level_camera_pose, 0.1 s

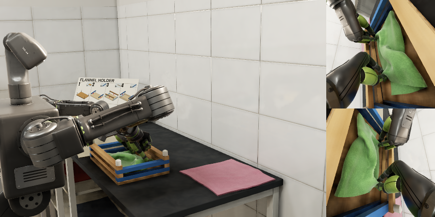R -85 502 1385, 42 91 -2, 1 1 100, 0, tips 11 39 125, 16 54 126, 6 45 63, -10 43 56, -22 42 51. L -152 509 1518, 33 89 33, -70 -1 71, 0, tips 15 -37 125, 17 -53 126, 6 -43 67, -10 -40 59, -21 -40 53. Base. Camera 549, -1 21 98, 100 3 0
R479625596542591498501501600000t500500500i500500500m500500500r500500500l500500500 L462627629533589533430499571000t500500500i500500500m500500500r500500500l500500500 B500500500

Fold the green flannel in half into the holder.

R479625596542591499501501600001t506527489i505475489m500500501 L461625630533589533430499571000t503474489i504526488m500500497r500499498l500499498
